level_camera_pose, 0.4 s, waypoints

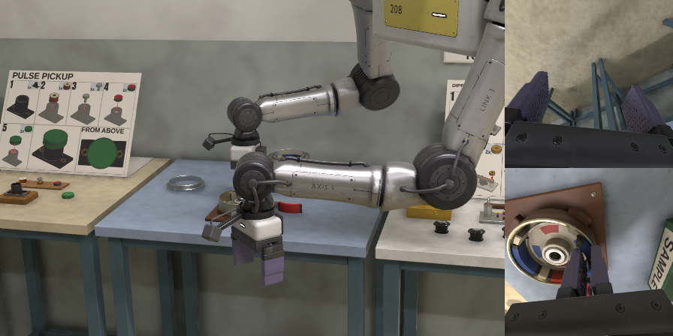R -35 651 1942, 0 100 0, 26 0 97, 10. L -12 629 1399, 0 100 0, -49 0 87, 94. Camera 710, -1 30 95, 100 3 0
R491663735500600500526500597010 L497657600500600500451500587094

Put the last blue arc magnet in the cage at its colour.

R492664735500600500526500597025
